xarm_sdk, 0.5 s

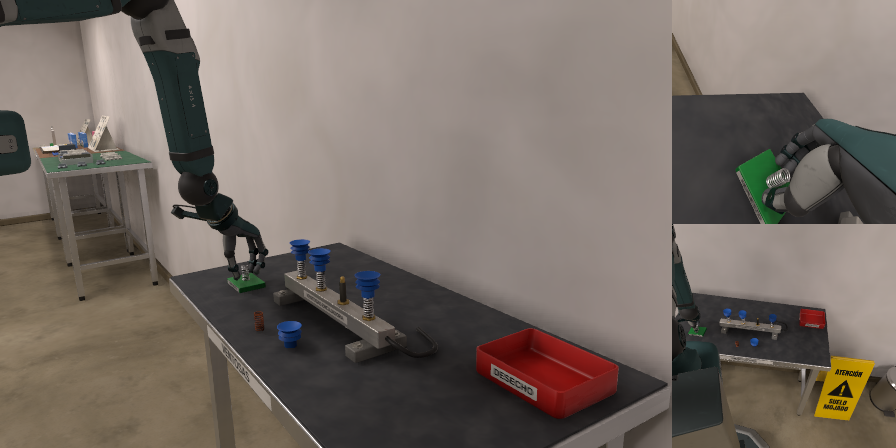R 582 22 34, 0 0 -100, 100 1 0, 33, tips 15 23 125, 21 71 125, 4 71 125. Base. Camera -180 -852 415, 76 61 -24, 62 -79 -4
arm.set_servo_cartesian([581.6, 21.5, 34.4, -179.8, 0.0, 90.7])
arm.set_gripper_position(291)
arm.move_thumb(14.9, 22.8, 124.7)
arm.move_index(21.4, 70.8, 125.3)
arm.move_middle(4.2, 70.6, 125.1)
base.move(0.0, 0.0, 0.0)

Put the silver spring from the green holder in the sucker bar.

arm.set_servo_cartesian([581.7, 21.6, 34.5, -179.8, 0.2, 90.5])
arm.set_gripper_position(118)
arm.move_thumb(15.0, 34.0, 124.7)
arm.move_index(21.4, 61.1, 125.3)
arm.move_middle(4.2, 61.1, 125.1)
